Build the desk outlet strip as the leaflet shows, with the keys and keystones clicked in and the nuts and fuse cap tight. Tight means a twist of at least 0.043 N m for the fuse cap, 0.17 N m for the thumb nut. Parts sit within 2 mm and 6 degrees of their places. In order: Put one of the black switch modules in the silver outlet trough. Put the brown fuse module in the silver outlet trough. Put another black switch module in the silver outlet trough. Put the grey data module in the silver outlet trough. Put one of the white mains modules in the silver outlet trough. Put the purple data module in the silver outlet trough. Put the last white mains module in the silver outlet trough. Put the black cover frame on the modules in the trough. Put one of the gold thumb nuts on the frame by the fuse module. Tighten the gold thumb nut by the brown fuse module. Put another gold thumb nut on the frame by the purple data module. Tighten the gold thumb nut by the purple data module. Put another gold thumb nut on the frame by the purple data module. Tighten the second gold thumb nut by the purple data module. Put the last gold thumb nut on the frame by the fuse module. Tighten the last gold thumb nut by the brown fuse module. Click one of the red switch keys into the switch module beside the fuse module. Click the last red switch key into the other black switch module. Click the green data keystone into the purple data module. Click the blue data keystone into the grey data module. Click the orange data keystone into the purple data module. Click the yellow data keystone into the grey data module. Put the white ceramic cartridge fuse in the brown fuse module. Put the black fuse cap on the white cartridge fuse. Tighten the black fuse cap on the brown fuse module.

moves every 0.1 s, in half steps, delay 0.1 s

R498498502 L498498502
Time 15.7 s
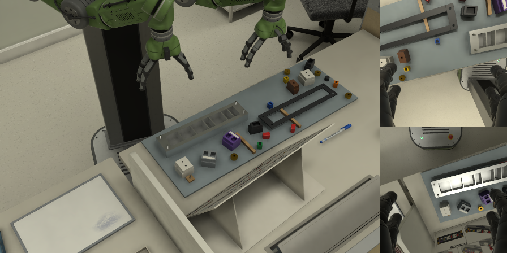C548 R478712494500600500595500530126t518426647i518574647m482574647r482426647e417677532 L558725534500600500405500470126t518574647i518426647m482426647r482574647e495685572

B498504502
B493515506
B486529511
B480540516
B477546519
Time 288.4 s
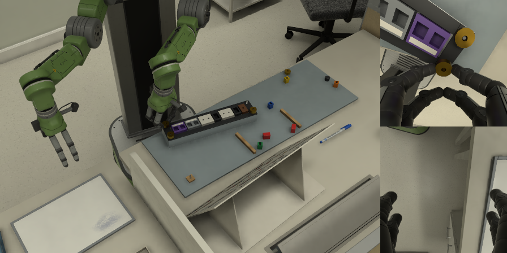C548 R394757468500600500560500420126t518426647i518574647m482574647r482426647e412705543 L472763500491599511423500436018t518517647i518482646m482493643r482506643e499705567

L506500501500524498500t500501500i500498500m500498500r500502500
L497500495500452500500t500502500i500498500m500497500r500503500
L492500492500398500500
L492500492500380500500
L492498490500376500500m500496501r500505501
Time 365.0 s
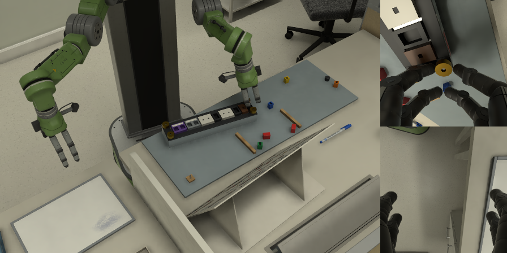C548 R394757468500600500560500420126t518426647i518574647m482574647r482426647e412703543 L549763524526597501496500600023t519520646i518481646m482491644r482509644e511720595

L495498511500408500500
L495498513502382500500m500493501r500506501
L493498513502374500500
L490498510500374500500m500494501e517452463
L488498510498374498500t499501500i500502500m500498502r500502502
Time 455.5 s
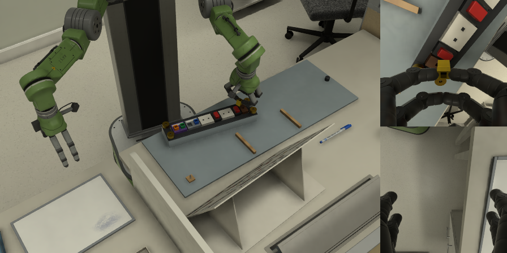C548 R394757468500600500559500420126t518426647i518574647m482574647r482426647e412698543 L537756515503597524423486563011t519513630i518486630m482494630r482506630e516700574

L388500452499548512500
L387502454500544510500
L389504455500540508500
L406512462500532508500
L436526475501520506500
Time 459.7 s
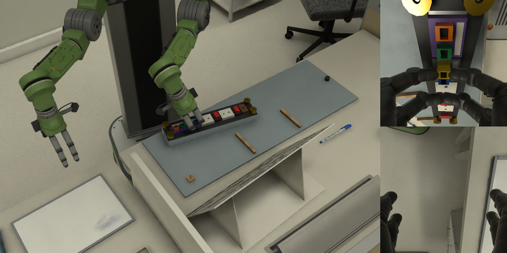C548 R394757468500600500559500420126t518426647i518574647m482574647r482426647e412698543 L500764498535593511467502594011t519513630i518486630m482494630r482506630e499706566

L502508502
L500508502
hold
L502504502
hold
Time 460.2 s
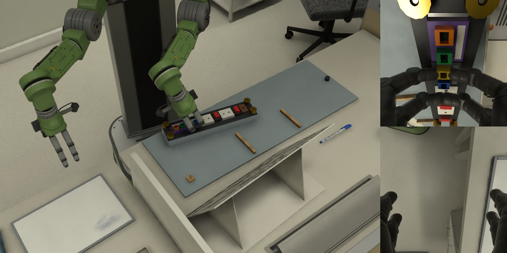C548 R394757468500600500560500420126t518426647i518574647m482574647r482426647e412698543 L500766498535593511467502594011t519513630i518486630m482494630r482506630e499707566

hold
L502502502t500497499i500506497m500506497r500494497
L502500502t500499500i500501500m500501500r500499500
Lt500501500i500499500m500499500r500501500
L502494502t500502500i500498500m500498500r500502500
L502474502t500502500i500498500m500498499r500502499
L502458492500504498500t500499500i500501500m500501500r500499500
L500468453500522500500t500501500i500499500m500496500r500504500
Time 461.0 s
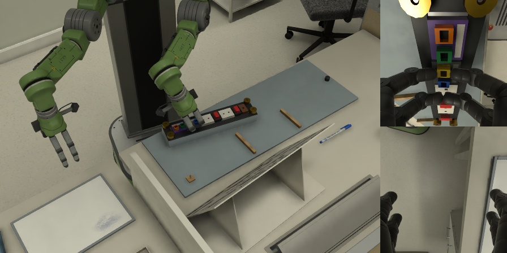C548 R394758468500600500560500420126t518426647i518574647m482574647r482426647e412698543 L500762498535593510467502594015t519515630i518484630m482492631r482508631e499705566

L502492410502542500500t500499500i500501500m500494500r500507500
L501508385502558502500i500501500
L500514381500568502500m500496500
L500516381499572504500
L500514383499572504500t499500501m500499500
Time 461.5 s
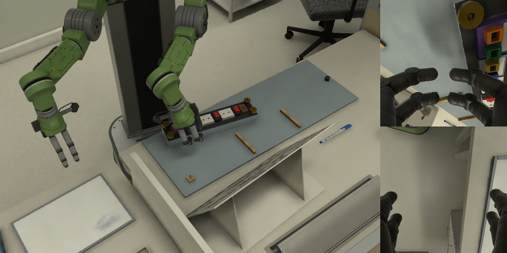C548 R394758468500600500560500420126t518426647i518574647m482574647r482426647e412698543 L500762473536593497510499600013t519514630i518485630m482486631r482514631e496703548

L498514383497568503500
L498518391498560502500
L497526421496540501500
L499530457496522501500
L501522486
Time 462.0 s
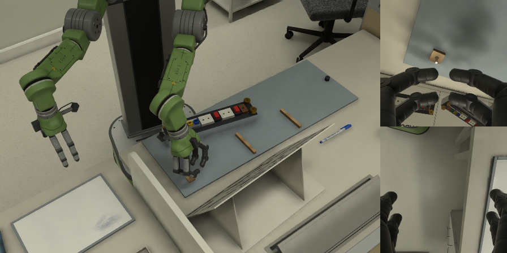C548 R394758468500600500560500420126t518426647i518574647m482574647r482426647e412698543 L499768448529594483554498584013t518514631i518485630m482486631r482515631e495693532

L500506498
hold
hold
L504506501
L506514501
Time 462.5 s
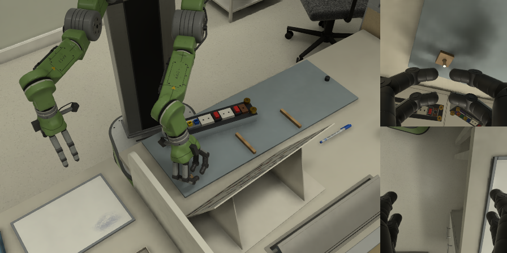C548 R394757468500600500559500420126t518426647i518574647m482574647r482426647e412698543 L499770446529594481556500583013t518514631i518485630m482486631r482515631e496693532

L505518503
L501518504500500502500
L501512504
L501508504
hold
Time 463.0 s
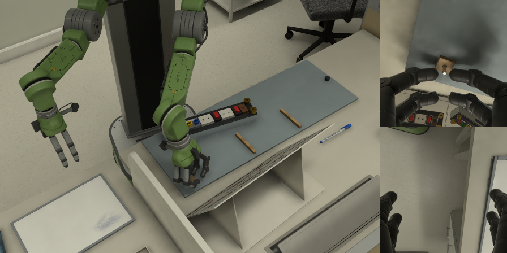C548 R394757468500600500559500420126t518426647i518574647m482574647r482426647e412698543 L500775446528594481556500583013t518514631i518485630m482486631r482515631e496693531

hold
hold
Lt500495500i500505500m500505500r500495500
L502500502
Lt500495500i500505500m500505500r500495500
Lt500496500i500505500m500505500r500495500
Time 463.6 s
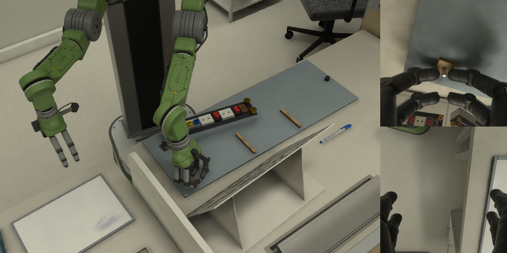C548 R394757468500600500559500420126t518426647i518574647m482574647r482426647e412698543 L500775446528594481556500583005t518510631i518489630m482489631r482511631e496693531

L501498504t500497500i500505500m500505500r500495500
Lt500502500i500500499m500505500r500495500
Lt500500498i500503498m500502498r500498498
Lt500497497i500505496m500504496r500496496
Lt500495497i500507496m500506495r500494495
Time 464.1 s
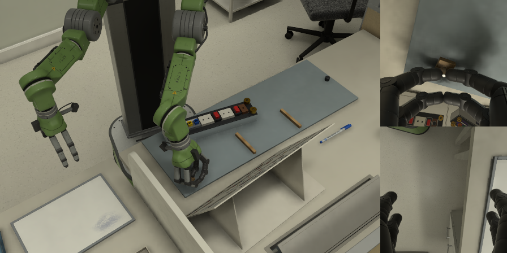C548 R394758468500600500559500420126t518426647i518574647m482574647r482426647e412698543 L500775446528594481556500583002t518509630i518491630m482494631r482507631e496693531

Li500506497
hold
L501498504
hold
L501488504i500506497
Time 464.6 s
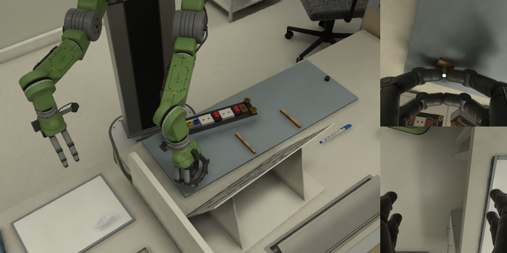C548 R394757468500600500560500420126t518426647i518574647m482574647r482426647e412698543 L500775446528594481556500583000t518508630i518492630m482494629r482506629e496693531

L501470504
L501440504
L501410504
L508392512500494500500
L519388527502488502500e510492519
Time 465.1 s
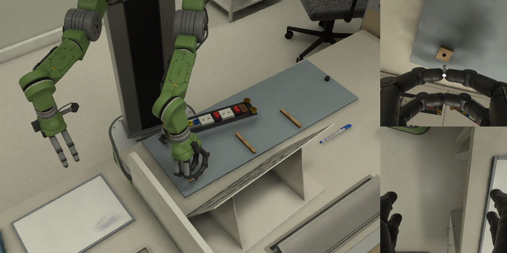C548 R394757468500600500559500420126t518426647i518574647m482574647r482426647e412698543 L500762446528594480556501583000t518508630i518492630m482494629r482506629e497694535

L535400547503482505500e519506525
L551418567503480505500t500496498i500506497
L561442583503476505500m500506497r500494497
L567462593505474507500
L570478598505474507500
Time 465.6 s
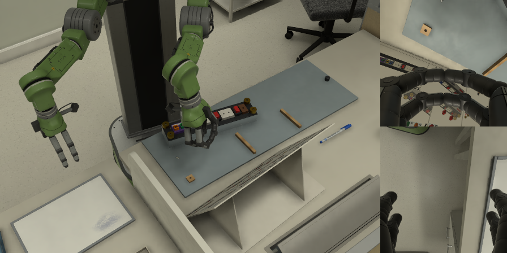C548 R394758468500600500560500420126t518426647i518574647m482574647r482426647e412697543 L510741461526595485541503591000t518507629i518495629m482494629r482506629e503698547

L572492600505472507500
L572500600505470507500
L574502601505470507500
L572506600503472507500
L572512600503472507500
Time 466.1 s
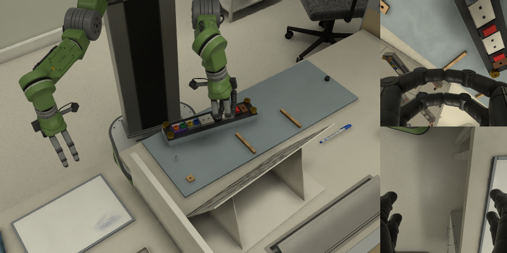C548 R394757468500600500560500420126t518426647i518574647m482574647r482426647e412697543 L528739487522597492518504598000t518506629i518495629m482494629r482506629e511703567

L568524599503472507500
L567540595503474507500
L559562585501476506500
L546582568501480506500
L531588546501484504500
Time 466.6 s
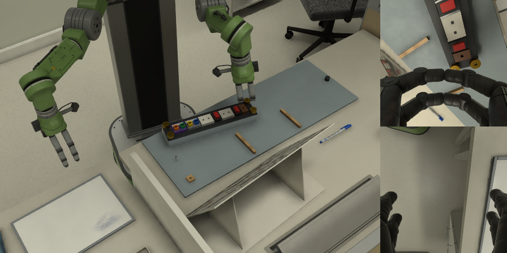C548 R394757468500600500559500420126t518426647i518574647m482574647r482426647e412697543 L542747508518598496498504600000t518506629i518495629m482494629r482506629e514708582

L517576524502490502500
L506552512500494500500
L501522504
hold
hold
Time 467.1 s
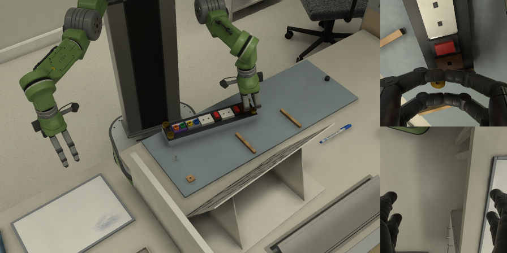C548 R394757468500600500560500420126t518426647i518574647m482574647r482426647e412697543 L547763514516599498489504599000t518506629i518495629m482494629r482506629e514714588

hold
L487486493t500498499i500504498m500505497r500495497
L472476479500504498500t500502500i500499500m500499499r500500499
L441484454501510496500t500506502i500493502m500493501r500506501e493496466
L415500432501518494500t500507501i500491502m500491501r500508501e487498450
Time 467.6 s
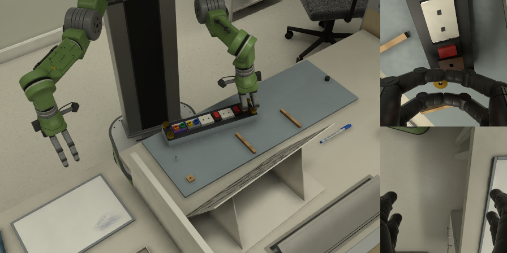C548 R394757468500600500560500420126t518426647i518574647m482574647r482426647e412698543 L543760511517599498491504600000t518508629i518494629m482493629r482507629e513713585

L397510419502522490500
L394510417500526490500m500496501
L393512419500528490500
L396512417500528490500
L396510417498528489500
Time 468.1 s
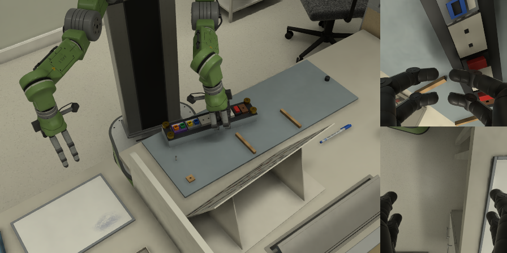C548 R394757468500600500559500420126t518426647i518574647m482574647r482426647e412698543 L517763490525597496512501599012t518514630i518486631m482486631r482514630e506711567

L395510419498528489500
L395512419496524491500
L402514425495520493500
L430522447497514497500
L461528471498508500500
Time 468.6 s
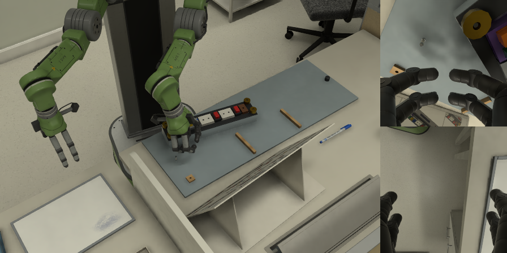C548 R394758468500600500559500420126t518426647i518574647m482574647r482426647e412698543 L492766469532594490532499595013t518514630i518485631m482485631r482514630e493703549

L488522491
hold
L502500502
hold
hold
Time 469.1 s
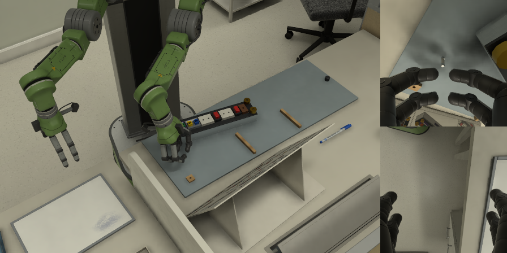C548 R394757468500600500560500420126t518426647i518574647m482574647r482426647e412698543 L488770467532594489534500594013t518514630i518485631m482485631r482514630e492703547

L502506500498502500500
L502514498
L502518500
L502516500
L502512502
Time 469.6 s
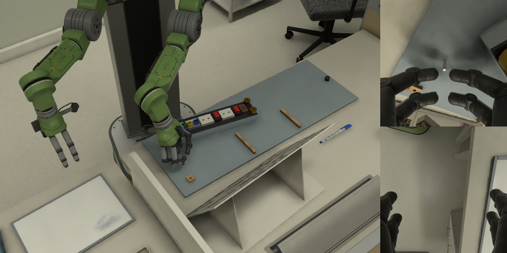C548 R394757468500600500559500420126t518426647i518574647m482574647r482426647e412698543 L489773466532594488535500594013t518514630i518485631m482485631r482514630e492704547

L502508502
L500504502
hold
hold
hold
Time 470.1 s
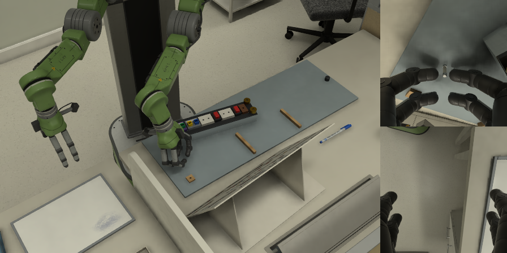C548 R394757468500600500560500420126t518426647i518574647m482574647r482426647e412698543 L489775466532594488535500594013t518514630i518485631m482485631r482514630e491704547

L501498504
Lt501497500i500503500m500503500r500498500
L501498504t501495500i500505500m500505500r500495500
Li500505500m500505500
L501498504500498500500t500496500i500505500m500505500r500495500
L502498502t500497500i500505500m500505500r500495500
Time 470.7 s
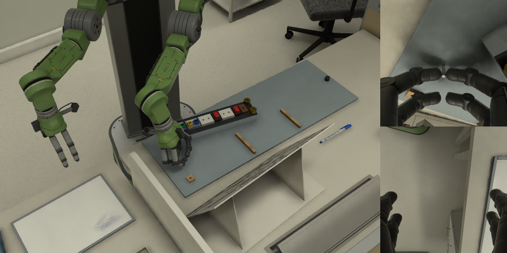C548 R394757468500600500560500420126t518426647i518574647m482574647r482426647e412698543 L489775467532594488534500594003t519509630i518490631m482490631r482510630e492704547

Lt500502500i500501500m500505500r500495500
Lt500501500i500502499m500501500r500499500
Lt500498499i500505497m500503498r500498498
Lt500495497i500507495m500506495r500495495
Lt500495497i500507496r500494496
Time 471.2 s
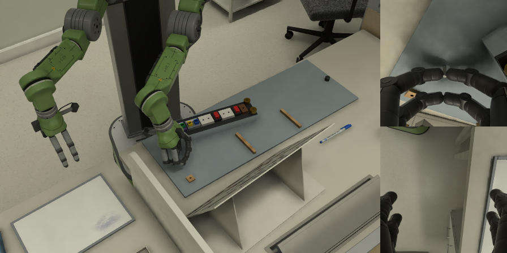C548 R394757468500600500560500420126t518426647i518574647m482574647r482426647e412698543 L489775467532594488534500594001t519509630i518492630m482494630r482507630e492704547

Lt500495497i500507496m500506496r500494497
Li500507497
hold
L502496502
L502482502
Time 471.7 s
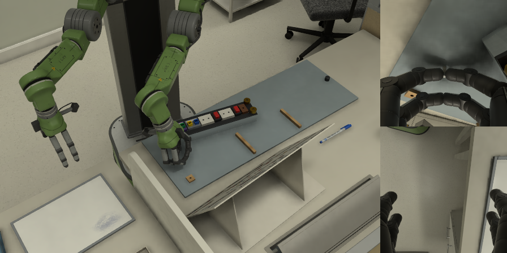C548 R394757468500600500559500420126t518426647i518574647m482574647r482426647e412698543 L489775467532594488534500594000t519509630i518492630m482494629r482506629e492704547

L505464505500498502500
L515438516499494504500e513500515
L532424530501492506500e523506526
L553432549503488507500
L572454563503484507500
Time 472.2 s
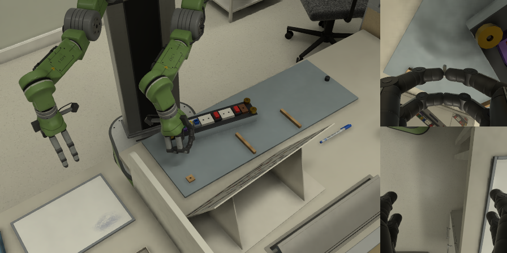C548 R394757468500600500560500420126t518426647i518574647m482574647r482426647e412697543 L494760472529595489529502596000t519509630i518492631m482494629r482506629e496705553

L582476572502480509500
L586488575502480509500
L587498577504480509500
L587500577502478511500
L587502577502478511500
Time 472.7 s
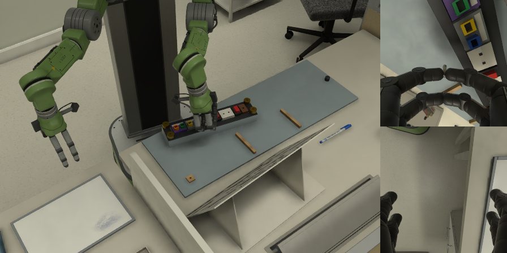C548 R394757468500600500560500420126t518426647i518574647m482574647r482426647e412697543 L515757490522597494512503599000t519509630i518492631m482494629r482506629e507710570

L585502577502478511500
L587502577502480509500
L587502577500480508500
L585506577501482506500
L578510571499486506500
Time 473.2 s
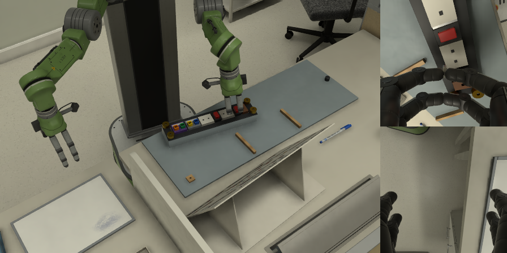C548 R394757468500600500560500420126t518426647i518574647m482574647r482426647e412697543 L537758510514599497495504600000t519509630i518493630m482494629r482506629e512712586

Re500498500 L558522552499490504500e505520532
L534532532
L513524513502496500500
L503508505
hold
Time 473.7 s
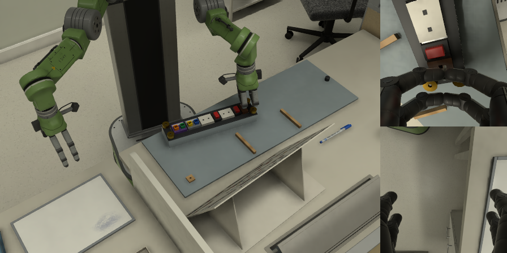C548 R394757468500600500560500420126t518426647i518574647m482574647r482426647e412697543 L545763517512599497489504599000t519508630i518493630m482494629r482506629e513715591

hold
L500498502501498496500
L500498502502496492500
L500498502505492487500
L500500500506488483500
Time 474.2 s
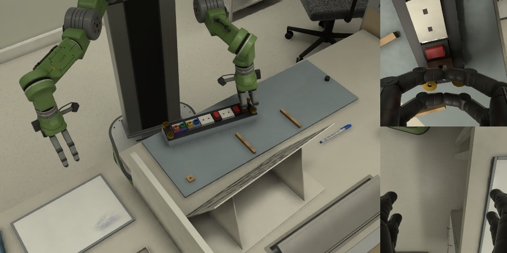C548 R394757468500600500560500420126t518426647i518574647m482574647r482426647e412697543 L545763517517599500486503599000t519508630i518493630m482494629r482506629e513715590

L498498500507486479500
L498498500507484477500
L498498500508484475500
L498498500508484475500
L498498500507484477500
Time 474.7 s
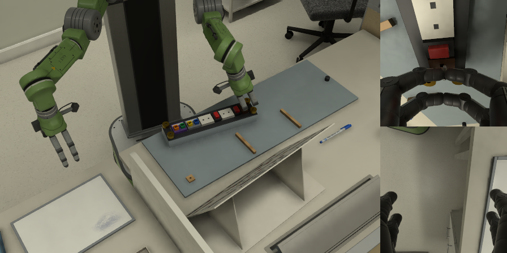C548 R394757468500600500560500420126t518426647i518574647m482574647r482426647e412697543 L545762517536593510473500596000t519508630i518493630m482494629r482506629e511714587

L498498502507486479500
L498498500506488483500
L500500502505490487500
hold
L500500502t500495497i500506497m500506497r500494497
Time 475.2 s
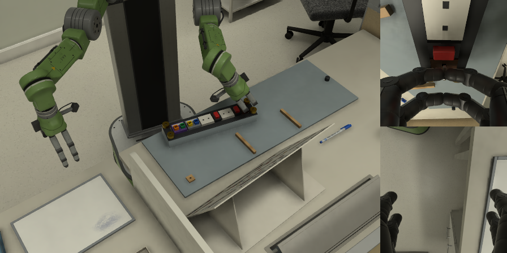C548 R394757468500600500560500420126t518426647i518574647m482574647r482426647e412697543 L545762517547587518464500593000t519508630i518493630m482494629r482506629e511713583

hold
hold
L502498500
L504500501
hold
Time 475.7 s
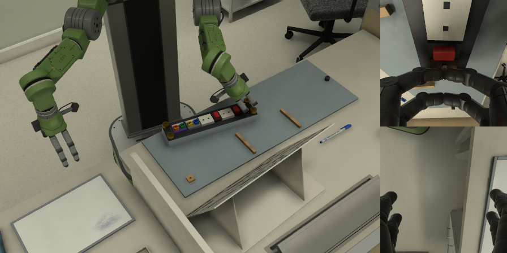C548 R394757468500600500560500420126t518426647i518574647m482574647r482426647e412697543 L545762517547587518464500593000t519508630i518493631m482494630r482506629e510713582

hold
L502500502
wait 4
L500500502
L502502502
hold
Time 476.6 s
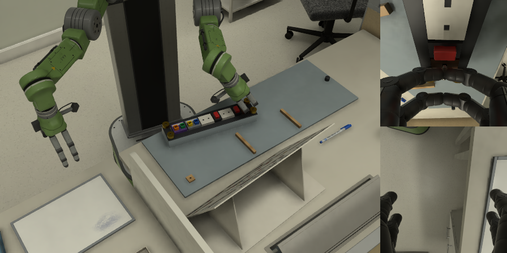C548 R394757468500600500560500420126t518426647i518574647m482574647r482426647e412697543 L545763517547587518464500593000t519508630i518493631m482494630r482506629e511713582

L503500503498500498500
L502500502
L502502502501500494500
L500502502505500489500
L498502502505500489500
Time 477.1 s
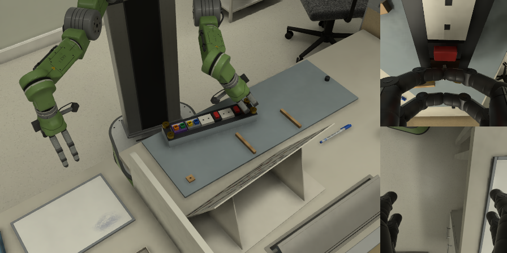C548 R394757468500600500560500420126t518426647i518574647m482574647r482426647e412697543 L546763517550584519464500593000t519508630i518493631m482494630r482506629e510714582

hold
hold
hold
L500500502500500498500
L500498502504500493500
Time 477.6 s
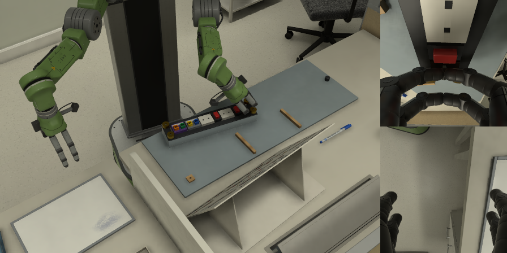C548 R394757468500600500560500420126t518426647i518574647m482574647r482426647e412697543 L546763517553583520464500593000t519508630i518493631m482494630r482506629e510714581

L498498500505500489500
L496498499506500483500
L496500499506500481500
L496500501506500481500
L496498501506500483500
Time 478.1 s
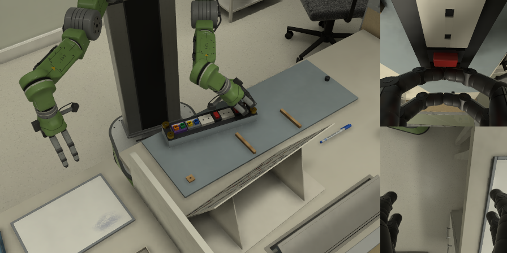C548 R394757468500600500560500420126t518426647i518574647m482574647r482426647e412697543 L545763517563574524464500593000t519508630i518493631m482494630r482506629e509714579

L496500501505500485500
L498498500505500489500
hold
Li501507496m500507497
hold
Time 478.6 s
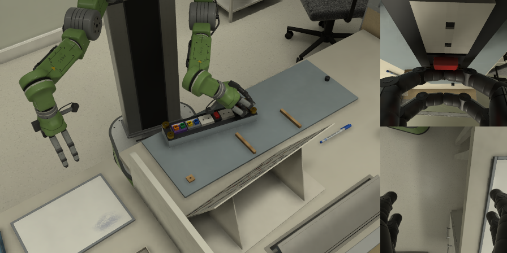C548 R394757468500600500560500420126t518426647i518574647m482574647r482426647e412697543 L545763516569567527464500593000t519508630i518493631m482494630r482506629e507714576

hold
L500500502
L500502502
hold
Lt500497498i501506497m500505497r500495498
Lt500499499i500502499m500502499r500498499
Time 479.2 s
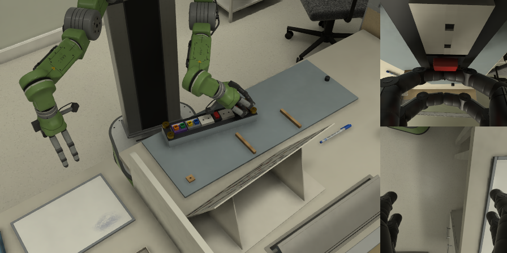C548 R394757468500600500560500420126t518426647i518574647m482574647r482426647e412697543 L545763516569567527464500593000t519508630i518493631m482495630r482506630e507714576

Lt500501500i500499500m500499500r500501500
Lt500502500i500498500m500499500
Lt500502500i500497500m500498500r500502500
Lt500503500i500496500m500498499r500502499
Lt500504500i500494501m500496500r500504500
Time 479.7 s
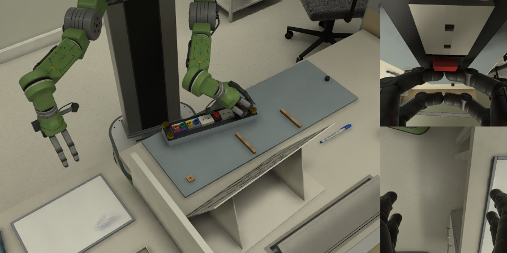C548 R394757468500600500560500420126t518426647i518574647m482574647r482426647e412697543 L545763516569567527464500593002t519510630i518491631m482493630r482508630e507714576

hold
Li500495500
Lt500499500i500496500m500499500
Lt500499500
hold
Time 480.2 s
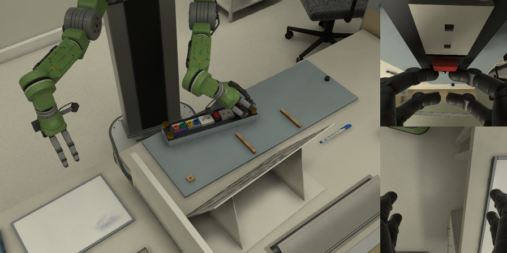C548 R394757468500600500560500420126t518426647i518574647m482574647r482426647e412697543 L545763516569567527464500593011t519512630i518485631m482489630r482512630e507714576

Li500500501
hold
hold
Li500501501
hold
hold
Li500501501
Li500501500
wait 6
L502494502
L502488502
L502476502t500501500i500499500m500498500r500501500
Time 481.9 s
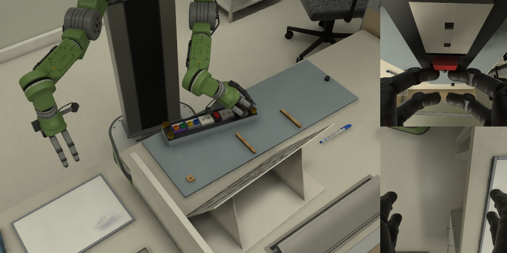C548 R394757468500600500560500420126t518426647i518574647m482574647r482426647e412697543 L545762516569567527464500593009t519512630i518487631m482489630r482512630e507714576

L500468502
L500460502m500498500
L502458502r500501500
L502466502i500500499
L502478502t500500501
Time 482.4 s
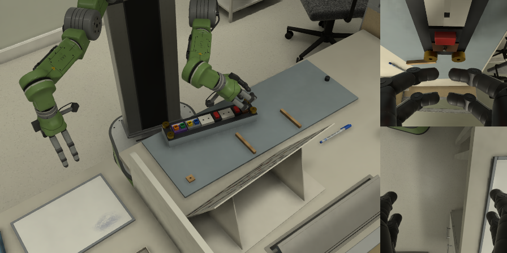C548 R394757468500600500560500420126t518426647i518574647m482574647r482426647e412697543 L545754516569567526464500593011t519513630i518486631m482487630r482513630e507712577

L500490502
hold
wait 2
Lt499502502i500498503m500497503r500503503
Lt499515511i500486512m500485512r500515512
Lt500537517i500464518m500463518r500537518
